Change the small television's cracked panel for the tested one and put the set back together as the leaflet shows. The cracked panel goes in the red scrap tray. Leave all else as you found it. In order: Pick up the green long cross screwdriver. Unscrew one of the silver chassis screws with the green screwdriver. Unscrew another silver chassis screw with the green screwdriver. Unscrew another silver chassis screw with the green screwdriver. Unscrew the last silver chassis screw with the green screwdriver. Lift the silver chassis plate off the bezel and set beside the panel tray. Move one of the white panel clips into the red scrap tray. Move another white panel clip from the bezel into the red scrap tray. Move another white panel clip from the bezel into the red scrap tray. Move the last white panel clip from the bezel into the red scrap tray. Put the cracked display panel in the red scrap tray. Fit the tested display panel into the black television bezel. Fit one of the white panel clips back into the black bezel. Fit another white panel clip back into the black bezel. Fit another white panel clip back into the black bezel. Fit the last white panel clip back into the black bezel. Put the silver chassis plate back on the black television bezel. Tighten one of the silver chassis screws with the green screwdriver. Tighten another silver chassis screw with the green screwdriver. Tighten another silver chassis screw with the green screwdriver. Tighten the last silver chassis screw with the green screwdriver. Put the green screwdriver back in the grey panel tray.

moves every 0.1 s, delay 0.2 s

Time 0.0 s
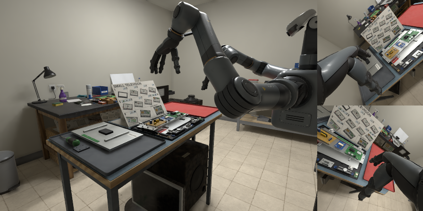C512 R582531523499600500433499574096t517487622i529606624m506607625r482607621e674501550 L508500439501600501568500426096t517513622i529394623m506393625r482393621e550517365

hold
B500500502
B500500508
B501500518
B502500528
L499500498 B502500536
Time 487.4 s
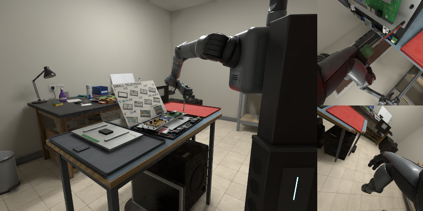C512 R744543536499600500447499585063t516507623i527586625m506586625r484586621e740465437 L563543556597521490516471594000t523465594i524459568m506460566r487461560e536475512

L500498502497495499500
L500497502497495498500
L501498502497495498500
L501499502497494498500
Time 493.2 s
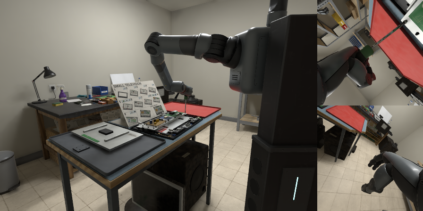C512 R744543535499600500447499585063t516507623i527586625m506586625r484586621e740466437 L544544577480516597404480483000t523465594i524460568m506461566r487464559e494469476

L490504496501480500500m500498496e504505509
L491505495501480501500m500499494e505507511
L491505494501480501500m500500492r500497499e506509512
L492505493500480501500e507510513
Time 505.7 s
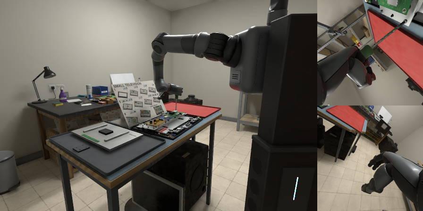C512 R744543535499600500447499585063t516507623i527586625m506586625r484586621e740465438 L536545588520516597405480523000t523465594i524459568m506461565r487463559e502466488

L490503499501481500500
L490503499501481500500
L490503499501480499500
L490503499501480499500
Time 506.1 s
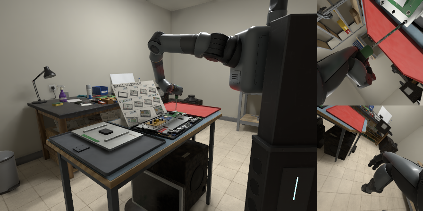C512 R744543535499600500447499585063t516507623i527586625m506586625r484586621e740465438 L531545589492516598402479495000t523465595i524459568m506461565r487463559e498467482

L490502497501481500500m500499499r500499501e495511493
Re500503499 L490502496501481500500m500498499r500498501e498507497
L491502496501480500500m500497498r500497501
L491502495500480500500m500497497
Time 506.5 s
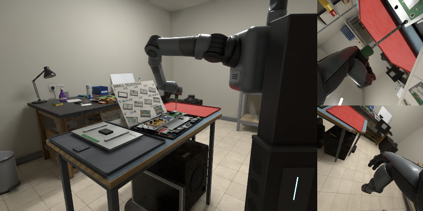C512 R744543535499600500447499585063t516507623i527586625m506586625r484586621e740464438 L525545588464516592408480467000t523465595i524459568m506461566r487463559e494472477

L490502494500480500500m500498496r500497500
L491502493500480500500m500498495r500498499
L492502493500480501500
L492502493500480501500
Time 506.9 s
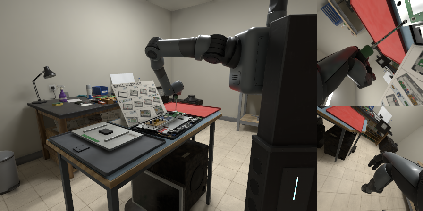C512 R744543536499600500447499585063t516507623i527586625m506586625r484586621e740465437 L520545586439516578421480442000t523465595i525459569m506459567r487462560e495474478

L494503492500480500500
L495503492500480500500e510505516
L495503491499480501500
L496502490499480501500
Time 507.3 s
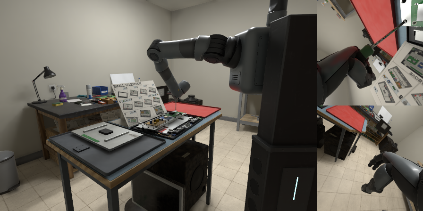C512 R744543536499600500447499585063t516507623i527586625m506586625r484586621e740465437 L517545582419516557441481422000t523465595i525459568m506460566r487462560e497476482

L496503490499480500500
L496503490500480500500
L496502490500480501500
L497502491499480501500
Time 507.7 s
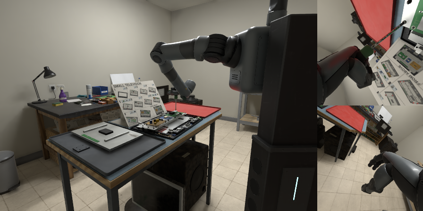C512 R744543536499600500447499585063t516507623i527586625m506586625r484586621e740465438 L514545578406517531466480408000t523465595i525459568m506460566r487462560e501479488

L499502491499480501500
L499503490499480501500e515508514
L500503489499481501500e515508514
L501503489500481501500e515510512
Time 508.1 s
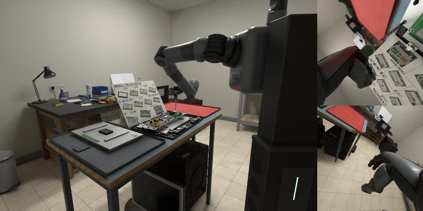C512 R744543536499600500447499585063t516507623i527586625m506586625r484586621e740465438 L512545573401516503494480402000t523465595i525459568m506460566r487462560e507483494

L501503490499480501500
L501503490499480501500
L502503490499481500500
L503503490499481500500
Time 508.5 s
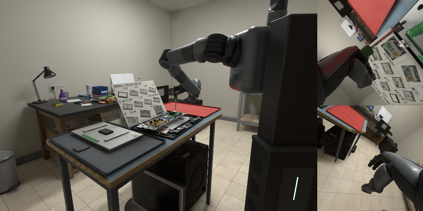C512 R744543535499600500447499585063t516507623i527586625m506586625r484586621e740464438 L513545567405516474522480405000t523465595i525459568m506460566r487462560e513487499

L505503491499480501500e521502514
L505503491498480501500e527486520
L505503492498481501500e530479520
L505503493499481501500e531483518
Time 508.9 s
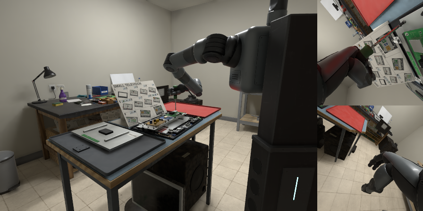C512 R744543535499600500447499585063t516507623i527586625m506586625r484586621e740465438 L514545562416517448549480415000t523465595i525459568m506460566r487462560e519490503

L506503493499481501500m500500497r500500498e532488515
L507504493498481500500m500500496r500500497e532495513
L507503494498481500500m500499494e532499511
Re500503499 L506503494498481500500m500499494r500499496e532503509
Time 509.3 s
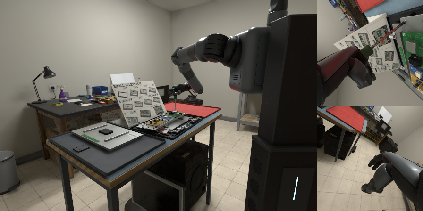C512 R744543535499600500447499585063t516507623i527586625m506586625r484586621e740465438 L518545558435517426571480432000t523465595i524459568m506460566r487462560e532482511

L506503495498481501500r500498496e534507507
L506503496498482501500r500497497e534512505
Re500499500 L505502498499489500500e524511503
hold
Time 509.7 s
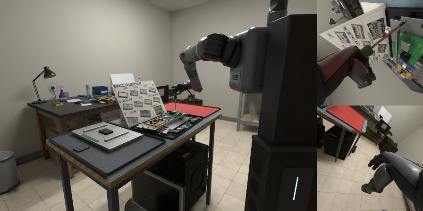C512 R744543535499600500447499585063t516507623i527586625m506586625r484586621e740465437 L521545555459517411587480456000t523465594i524460568m506461565r487463559e545481515

L499502499498499501500
hold
Lm500498499r500499500
Lm500497499r500498500
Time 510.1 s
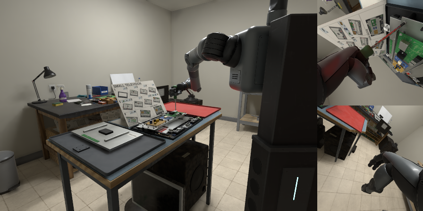C512 R744543535499600500447499585063t516507623i527586625m506586625r484586621e740465437 L523545555468517407591480465000t523465594i524460568m506461565r487463559e550483516

L499496501498502500500m500496498
L497491502499505500500r500497499
L495490503499511501500m500498496
L494493503500516501500m500498495r500497497
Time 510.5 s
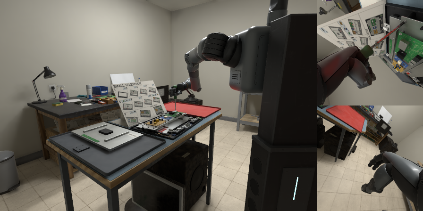C512 R744543536499600500447499585063t516507623i527586625m506586625r484586621e740465437 L523545554467517407591479464000t523465595i524459569m506460567r487463560e550482516

L494497504500518500500
L494498505500519500500e494477498
L494500506500519500500
L494501506500519499500e488484496
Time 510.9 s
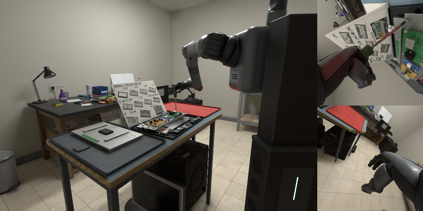C512 R744543536499600500447499585063t516507623i527586625m506586625r484586621e740465437 L520542557448516416582480446000t523465595i524459568m506460566r487462560e546473515

L494502507500519499500e483489494
Re500499500 L494500508500519500500e480492494
L495500507500519500500e477495493
L495501507500518499500e474498491
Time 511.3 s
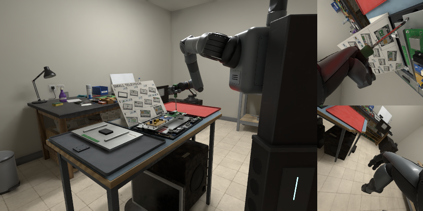C512 R744543536499600500447499585063t516507623i527586625m506586625r484586621e740466437 L516542560426516435562479425000t523465595i524459568m506460566r487462560e542466513

L496501507500518499500e472501489
L496499508501519500500e472502488
L497500508501519500500e473504487
Re499498501 L498502508500519500500e474506487
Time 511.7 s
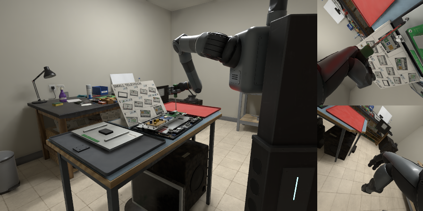C512 R744543536499600500447499585063t516507623i527586625m506586625r484586621e740466437 L514542565411516458539479410000t523465595i524459568m506460566r487462560e531465510

L499501508500519500500e474507486
Re500498501 L500500508500519500500e475507484
L500500508500519500500e476508483
L501500508500519500500e476509482
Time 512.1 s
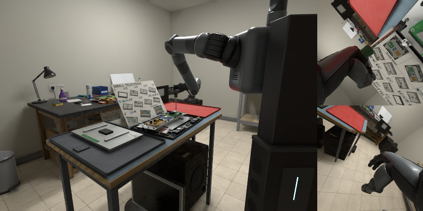C512 R744543536499600500447499585063t516507623i527586625m506586625r484586621e740464438 L513543569402516485511480403000t523465595i524459568m506460566r487462560e519467504

Re500499500 L502499509500519500500e477508481
L501500509500519500500e481504482
L501500508500519500500
L502500509500519500500e484499483
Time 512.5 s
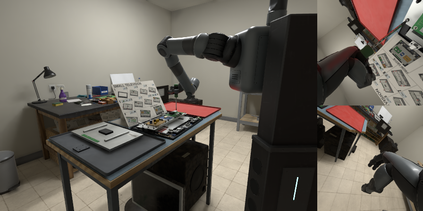C512 R744543536499600500447499585063t516507623i527586625m506586625r484586621e740465438 L513542574402516514483480404000t523465595i524459568m506460566r487462560e509470496

L503501508500519500500e484502482
L503501508500519500500
L503501508500519500500
L504500507500519500500
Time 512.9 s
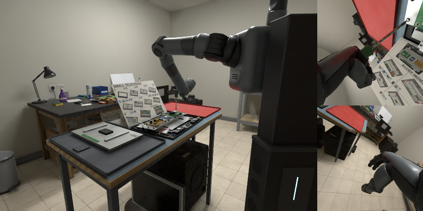C512 R744543536499600500447499585063t516507623i527586625m506586625r484586621e740464438 L515542579410516541457480412000t523465595i524459568m506460566r487462560e503470489

L505500506500519500500
L506500506500519499500
L507500505499519499500
L506500504499519500500
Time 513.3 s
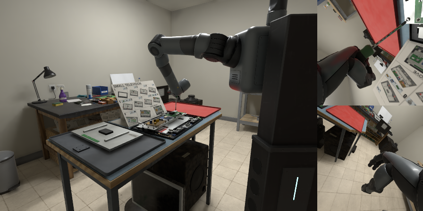C512 R744543536499600500447499585063t516507623i527586625m506586625r484586621e740465438 L518542583425515565434480428000t523465595i524459568m506460566r487462560e498469483

L506500504500520500500
L506501503500520499500e498497495
L506501503499519499500
L506500504499518500500
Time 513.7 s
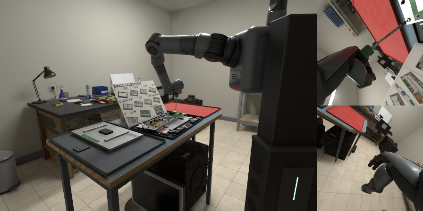C512 R744543536499600500447499585063t516507623i527586625m506586625r484586621e740465438 L523542586447515584416480450000t523465595i524459568m506460566r487462560e495469478

L506500503499518500500
L508500502499519500500
L508500502499519500500
L508500502499519500500
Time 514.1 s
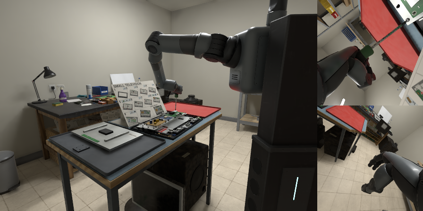C512 R744543536499600500447499585063t516507623i527586625m506586625r484586621e740465437 L527542588473515595405480476000t523465595i524459568m506460566r487462560e496467478

L509500500499519500500
L509500499499519500500
L509500498499519500500e508501512
L510500498500519500500e509504513
